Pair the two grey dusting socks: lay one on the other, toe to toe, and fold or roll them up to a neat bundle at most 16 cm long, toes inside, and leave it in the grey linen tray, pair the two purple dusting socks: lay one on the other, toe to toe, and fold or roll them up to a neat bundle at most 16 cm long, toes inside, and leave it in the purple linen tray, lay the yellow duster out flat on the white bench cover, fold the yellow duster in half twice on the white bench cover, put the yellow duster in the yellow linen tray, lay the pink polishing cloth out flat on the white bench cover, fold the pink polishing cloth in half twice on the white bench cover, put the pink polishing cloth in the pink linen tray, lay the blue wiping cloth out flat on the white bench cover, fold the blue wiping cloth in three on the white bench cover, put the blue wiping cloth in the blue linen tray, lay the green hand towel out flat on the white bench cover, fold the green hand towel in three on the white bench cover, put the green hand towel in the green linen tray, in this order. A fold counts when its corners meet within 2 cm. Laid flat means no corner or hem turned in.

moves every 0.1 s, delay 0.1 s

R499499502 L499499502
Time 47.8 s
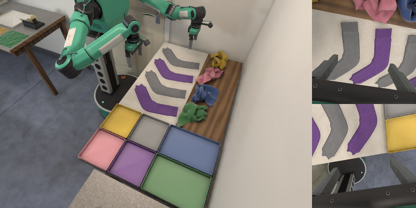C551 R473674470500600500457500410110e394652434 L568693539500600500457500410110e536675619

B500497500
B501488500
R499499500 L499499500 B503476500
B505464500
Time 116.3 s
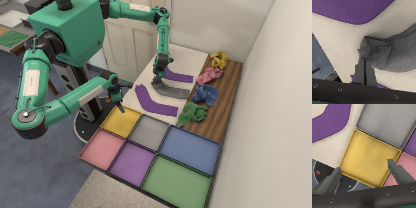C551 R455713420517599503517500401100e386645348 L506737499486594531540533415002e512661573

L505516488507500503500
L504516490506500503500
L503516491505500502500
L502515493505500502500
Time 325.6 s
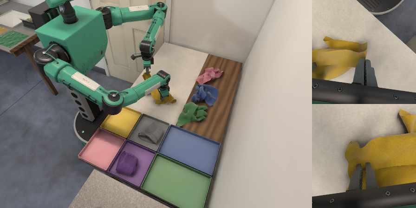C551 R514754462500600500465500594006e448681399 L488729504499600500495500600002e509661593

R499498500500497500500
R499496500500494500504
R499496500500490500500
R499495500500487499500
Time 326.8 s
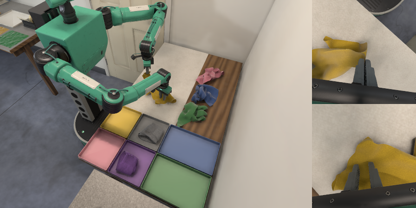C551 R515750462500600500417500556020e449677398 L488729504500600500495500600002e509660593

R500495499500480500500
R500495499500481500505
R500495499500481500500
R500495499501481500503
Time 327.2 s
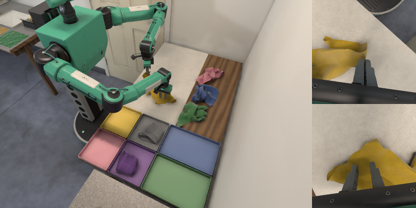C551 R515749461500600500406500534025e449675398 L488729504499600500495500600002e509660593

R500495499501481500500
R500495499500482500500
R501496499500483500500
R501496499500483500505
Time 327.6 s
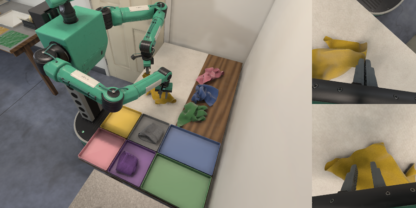C551 R516747461500600501400500507028e449674398 L488729504500600500495500600002e509660593

R501496499500484500500
R500496499500484500500
R501497498500485500500
R501497498500486500505
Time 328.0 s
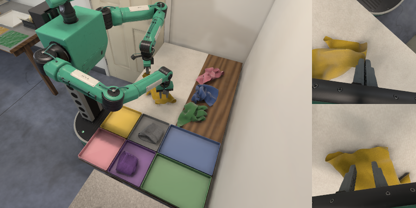C551 R517746461500600501401500483033e450673398 L488729504500600500495500600002e509660593

R500497499500486500500
R500497499500487499500
hold
R499499499500498500500
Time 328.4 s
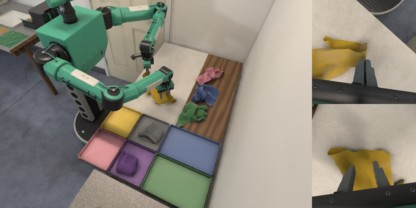C551 R517745460500600500406500465038e450672398 L488729504500600500495500600002e509660593

R499499500
hold
hold
hold
R497504499500500500504
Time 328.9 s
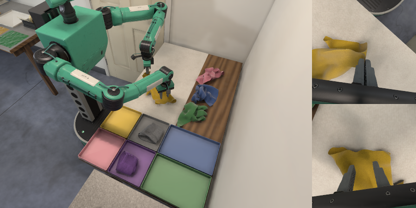C551 R517745460500600500406500465038e450672398 L488729504500600500495500600002e509660593

R496510499
R494515499
R494516499
R494515499
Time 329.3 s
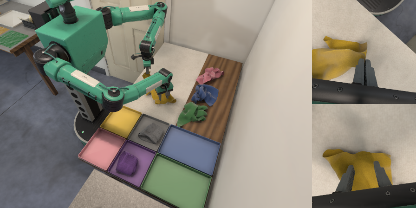C551 R516750460499600500406500465042e450674398 L488729504499600500495500600002e509660593

R495513499
R497507499
R498502499
hold
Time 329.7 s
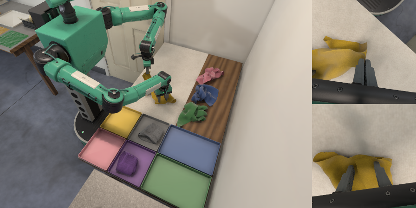C551 R515754460500600500406500465042e449677398 L488729504500600500495500600002e509660593

hold
R500500500500500500494
R501499500500500500490
R501499500
R501499501500500499495
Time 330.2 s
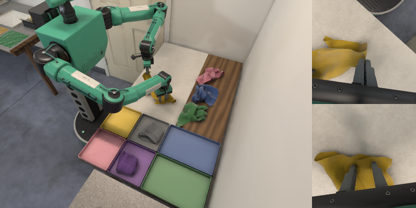C551 R515754460499600500406500465032e449677398 L488729504500600500495500600002e509661593

R501499501
R502499501500500500495
R502500500
R502500500500500500496
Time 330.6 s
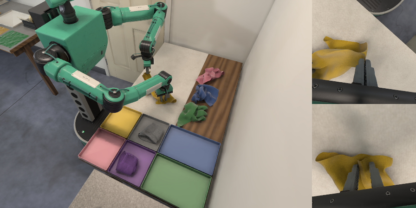C551 R517754460499600500406500465022e450677399 L488729504500600500495500600002e509661593

R502500500
R502500501500500499494
R501500501
R501500500500500500497
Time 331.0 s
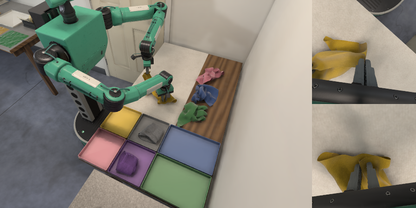C551 R518754461500600500406500465013e450677400 L488729504500600500495500600002e509660593

R502500500
R502501500500500500497
R501500501
R501500501500500499495
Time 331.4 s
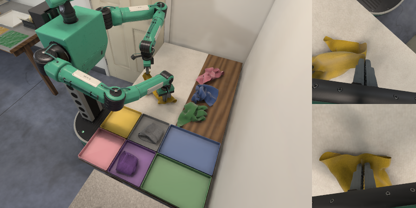C551 R519754461499600500406499465004e451677401 L488729504500600500495500600002e509661593

hold
R501501500
R501501500
hold
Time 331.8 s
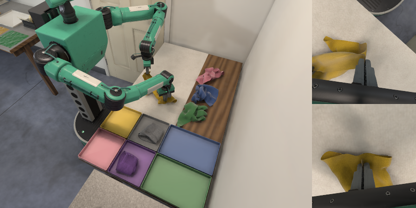C551 R519754461500600500406500465002e451677402 L488729504500600500495500600002e509661593

hold
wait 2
R498495499501501500500 L500496501500501500500
R497489497500502500500 L500494503500502500500
R496482495500504500500 L501491505500502500500
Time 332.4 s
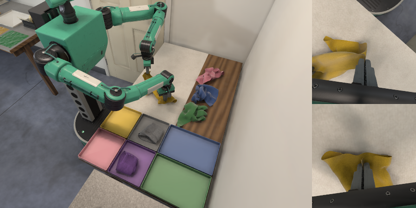C551 R519753461500600501406500466002e451677402 L488728505500600500496500600002e509660594

R495478495500505500500 L501489506500503500500
R493475494500506500500 L502487507500504500500
R492473494500507500500 L503487507501504500500
R490470493500508500500 L504486508501504500500
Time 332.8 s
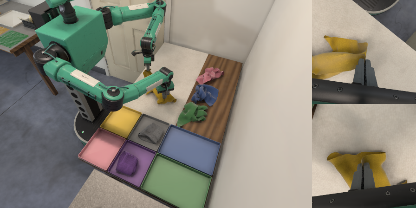C551 R517744459500600500404500473002e450672398 L490724507500600500501500600002e508658597

R488467492500508500500 L506484508500505500500
R486462493500509500500 L507482508500506500500
R485460493500510500500e498490493 L507482508501506499500e496489509
R483457494500510500500e492479486 L508481508501506500500
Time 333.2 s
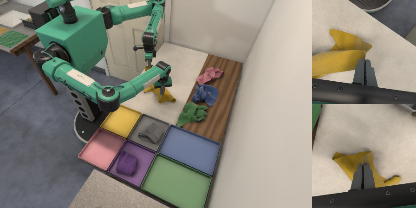C551 R512730457500600500401500485002e447665391 L493718511500600500508500600002e506655602

R480457495500510500500e493472486 L508481507500506500500
R480455496500511500500 L508481507500506500500e495493509
R481455499500511501500 L507479506500507500500
R480457500500511501500 L508472504501507500500
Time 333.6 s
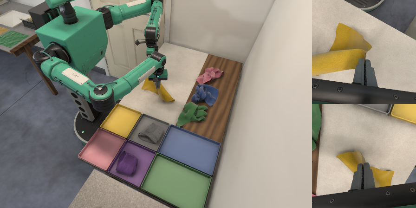C551 R504710455501600501400500502002e443653384 L497708514500600500518500598002e503650607

R477464502500511500500 L508470504501507500500
R478466503500511500500 L508467503501507500500
R479467504500511500500 L507467502500506500500
R479470505500510501500 L505469501500506499500
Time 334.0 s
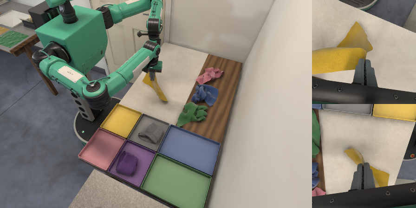C551 R497697456501600501401501516002e440647382 L500697515499600501527500596002e502647608

R479472506500509501500 L505472501500506499500
R479473506500509500500 L504473500500506500500e500488498
R480474505500509500500 L503475500500505500500
R481476505500508500500 L503476500500505500500
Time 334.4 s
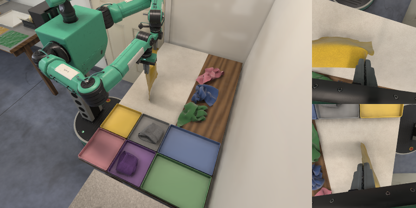C551 R489685459501600500404500530002e438640381 L503686516500600500535500594002e502643608

R483480506500507500500 L502479500501504500500
R485481506500506500500 L502480500500504500500
R487483505500506501500 L501483500500503500500
R489486504500504501500 L500486500500503500500
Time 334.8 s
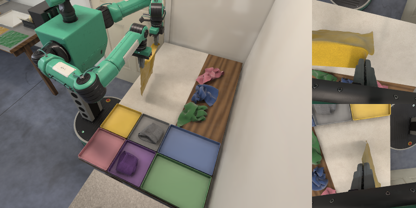C551 R482676461500600500408500540002e437633381 L504677516500600500541500591002e502639607

R491489503500503500500 L499488499
R494494501
hold
hold
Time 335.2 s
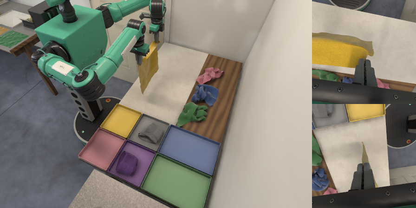C551 R480674462500600500409500542002e436631381 L504674516500600500542500591002e502638607

hold
hold
R498499499
hold
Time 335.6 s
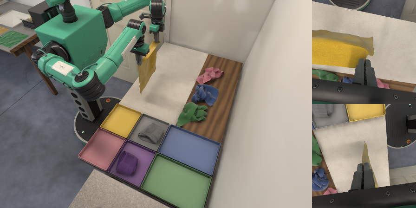C551 R480674462500600500409500542002e436631381 L504674516500600500542500591002e502638607

hold
hold
hold
hold
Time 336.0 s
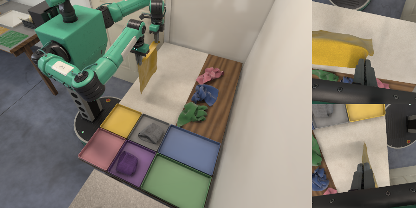C551 R480674462500600500409500542002e436631381 L504674516500600500542500591002e502638607

hold
hold
hold
hold
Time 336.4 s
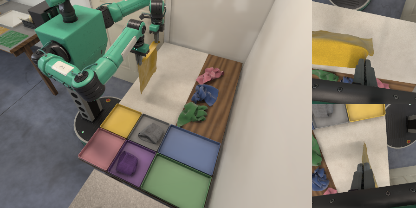C551 R480674462500600500409500542002e436631381 L504674516500600500542500591002e502638607

hold
hold
hold
hold
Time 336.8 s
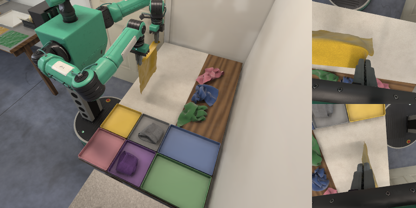C551 R480674462500600500409500542002e436631381 L504674516500600500542500591002e502638607

hold
hold
R492499503501501501500 L492498503501501501500
R486499507502501503500 L485498507501501502500
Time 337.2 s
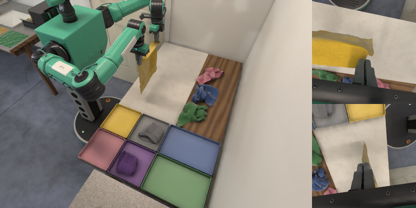C551 R479674462500600500409500542002e436631381 L504674516499600500542500591002e502638607

R482499509502500504500 L481498509502500503500
R480499510502500504500 L480499510502500504500e496498505
R478500510502500504500 L479499510502500505500
R476501510502500504500 L478499511502500505500
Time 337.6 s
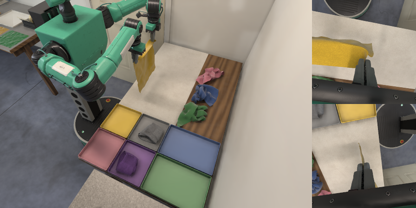C551 R471674467494600503410493543002e437632381 L496674521494600503543500590002e500637610

R474502511502500505500 L477501512503500505500
R474503512502500506500 L476504512503500506500
R472506513503500506500 L474507512503500506500
R471508513503500506500 L473509513503500506500
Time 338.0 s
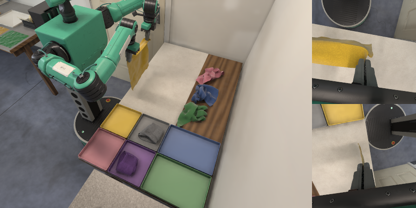C551 R461675472487599506411485542002e438634381 L486675526486599507542500591002e498639613

R471512513503500506500 L472513513504500507500e496505508
R471515513504500507500 L472517513504500508500e496506507
R472519513504500508500 L474521512504500508500
R475522512504500508500 L477525511504500508500
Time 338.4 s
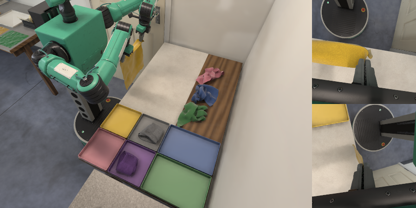C551 R451681477479597511412476541002e439637382 L476681531477597511542500591002e496641616

R480526510503500507500 L484529508503500506500
R487529506503500506500 L492531504502500504500
R496532501 L501532499
R504533497 L508533494
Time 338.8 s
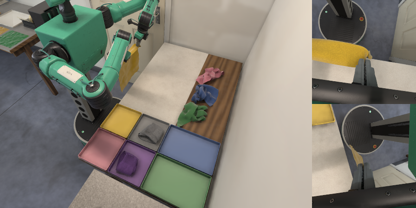C551 R444692481469594515415466540002e441646382 L471694534469594515542500591002e496647618

R511534493 L515533491e506511493
R516535490e497518495 L520533489e508509490
R519533488 L524532488499500499500
R521531488 L525531487499500498500
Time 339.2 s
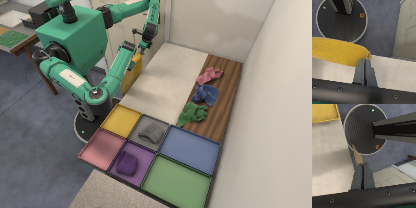C551 R449707478469594515415466540002e440656381 L479708530469594515542500591002e498652615

R523531487499500498500 L525528487498500496500
R525528487 L525525486
R526526487 L526524485499500496500
R527524487500500498500 L527523485499500496500
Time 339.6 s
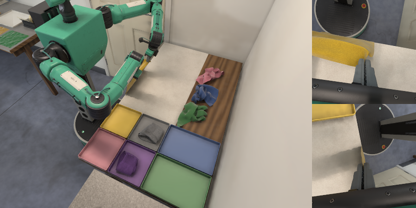C551 R460720473470594514415467540002e439662380 L490720525472595513542500591002e501656610

R527522486 L528521485498500496500e508505485
R527520486499500498500 L528521485498500497500
R527519486499500498500 L529519486498500496500
R528520486499500497500 L530519486498500496500
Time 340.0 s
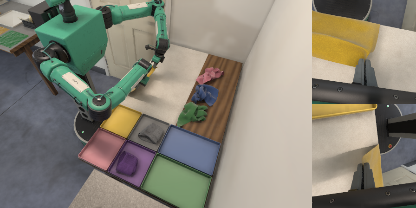C551 R472729467472595514414469540002e439666380 L502730518476596511542500591002e505659604

R529520485499500497500 L530518486498500496500
R529520485498500496500 L528518486499500496500
R529518485 L528516486499500496500e508505481
R529517485499500497500e506505508 L528515485498500496500e508504481
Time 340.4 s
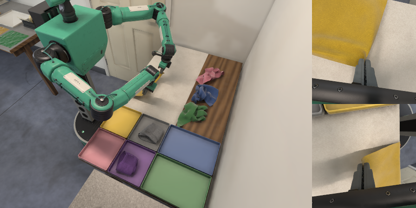C551 R486739460476596512413473541002e440671383 L516739512481598509542500591002e508663596

R528514486499500497500 L528514485
R527512486498500496500 L527514485499500497500
R526513486 L526513487499500496500
R526512486499500497500 L525511488498501496500
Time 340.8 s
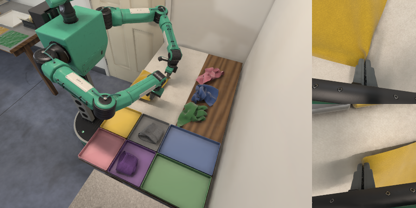C551 R498745454479597510412477541002e443672387 L528745506485599508542499591002e511666588

R525510487499500496500 L525509488498500496500
R525508488498500496500 L524508488498500496500
R524508488498500496500 L524508489498500495500
R523507488498500496500 L523508489498500495500e503503484
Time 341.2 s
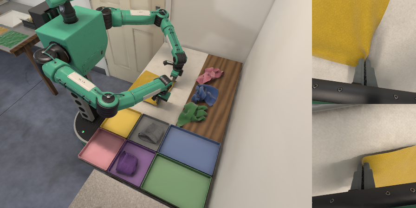C551 R509749449484598508411482542002e445674391 L539750501490599505543500591002e512669583

R521506489498500496500 L522507489498500495500e503502484
R519506489498500496500 L520505489498500496500
R517506489498500496500 L519505491499500496500
R517504491499501496500 L519504491499500496500
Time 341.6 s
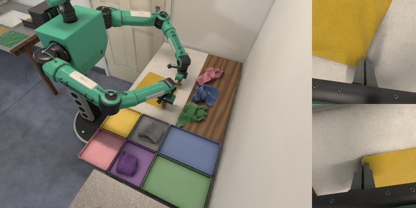C551 R517752445488599506410487542002e447674393 L547752498495600502542500591002e513669578

R516503492499501497500 L517504492499500496500
R514503492499500498500 L515504493498500496500
R509502495 L509504496
R503501498499500499500
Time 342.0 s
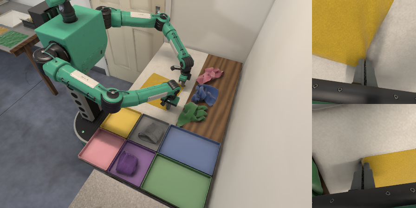C551 R524754442492600505410490542002e448675397 L554753494499600500542500591002e513671574

L501504500
L500504500
R500499499500500499500
R500500499498500495500 L500506500
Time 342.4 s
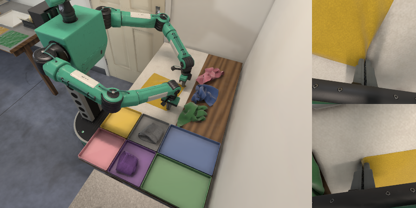C551 R524754442492600504410492543002e449675397 L554753494500600500542500591002e514671573

R501501499497500492515 L500508500500500499514
R502501498497500494507 L500507501500500499507
R503500498499500498511 L500503502
R503499499 L500502505500500500506
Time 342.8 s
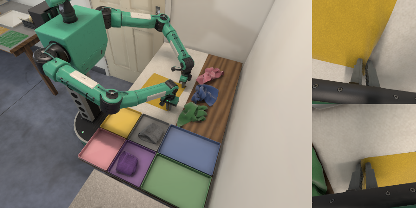C551 R525755441500600500410500543008e448674395 L555755494500600500543500590008e513672573

R503499499500500500508 L501501506501500500513
R503499499 L500501506
R503499499500500500508 L499502504500500500506
R503499499 L500502505
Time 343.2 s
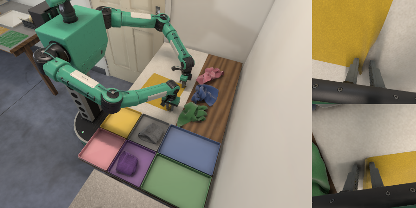C551 R527755441500600500410500543031e448674396 L556755496500600500543500590028e513672574

R503499499500500500507 L500502505501500500507
R502499498 L500502505
R502499498500500500508 L500502504501500500506
R503499498 L500501505
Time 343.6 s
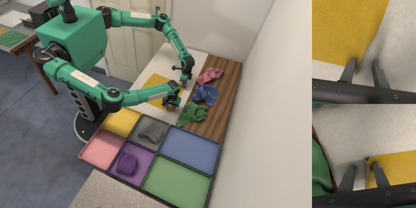C551 R528754440500600500410500543046e449674397 L556755497500600500543500590041e513672575

R503498498 L499500504
R501493498 L498495503
R500486499 L497487501
R498478500 L497478499e502488500
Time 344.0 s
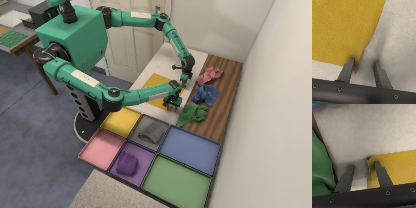C551 R530752440500600500410500543046e449673398 L556753498500600500543500590042e513671577

R497474500 L496472499
R497472499 L496471499
R497473500 L497471500
R498477500 L497475499
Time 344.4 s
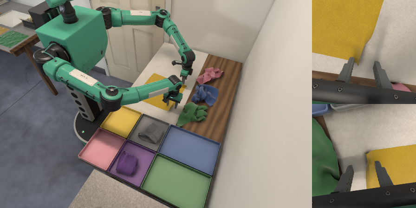C551 R529741440500600500410500543046e449667395 L555742498500600500543500590042e513665579

R498483500 L497481500
R499489499 L498489500
hold
hold
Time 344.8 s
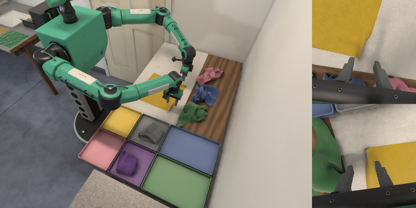C551 R529736440500600500410500543046e449665394 L555737498500600500543500590042e513663580

hold
R496506501500500499495 L499505498500500500497
R495513501500500499491 L499512497500500500493
R494520502 L500519495
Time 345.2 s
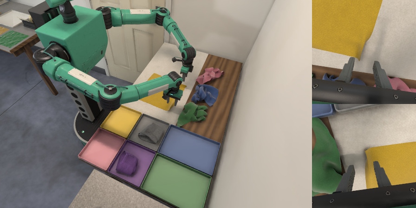C551 R528738440500600500410500543037e449665394 L555738498500600500543500590035e513663579

R494523503500500500495 L501522494500500499497e501509488
R494526503 L499524494
R495525502500500500496 L498523496500500500496
R497521501 L498521498500500500500
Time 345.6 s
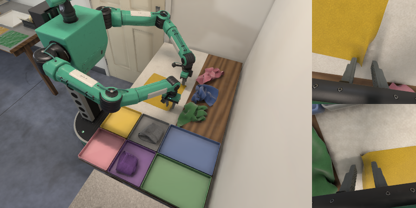C551 R527749441500600500410500543028e448670395 L555748496500600500543500590028e514667576

R498516500 L499517499
R498508500 L499509500
R498502500
hold
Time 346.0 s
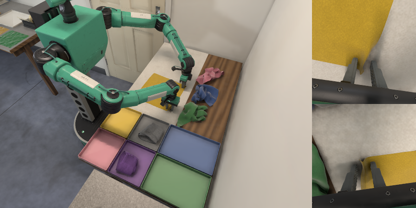C551 R526755441500600500410500543028e448674396 L555754495500600500543500590028e513671574

R499499500500500500491 L499498499500500500491
R499499500
hold
hold
